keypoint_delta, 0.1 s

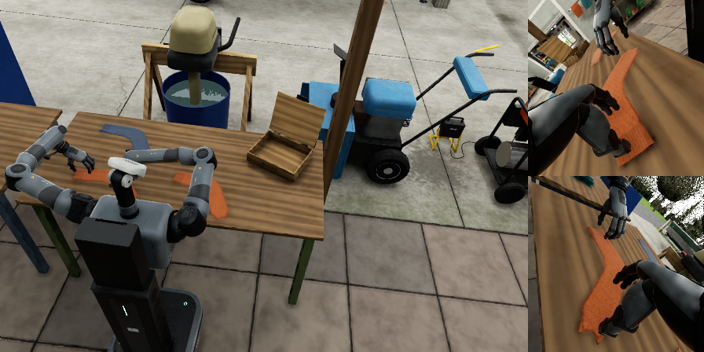R -568 1453 1261, 0 100 0, -56 0 83, 75, tips 17 1 124, 28 91 125, 6 92 124, -17 93 121. L -818 1478 1389, 1 100 0, -100 1 -1, 60, tips 17 -8 124, 27 -85 125, 6 -86 125, -16 -86 121. Base. Camera 1524, 5 72 69, 100 -7 0

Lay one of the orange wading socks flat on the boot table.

R499516500494502509505500494t500505500i500495500m500495500r500495500 L501506499497501500506500501t500500500i500500500m500500500r500500500 B500500500
